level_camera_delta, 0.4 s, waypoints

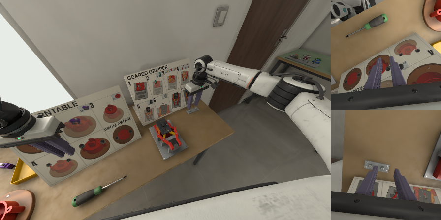R 166 487 468, 0 100 0, -86 0 -51, 45. L -357 397 149, 0 100 0, -98 0 -21, 21. Base. Head -10 49. Camera 568, 0 75 66, 100 0 0

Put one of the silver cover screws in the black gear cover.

R504500504500508500500 L501499500499500500500 B500500500 E503500
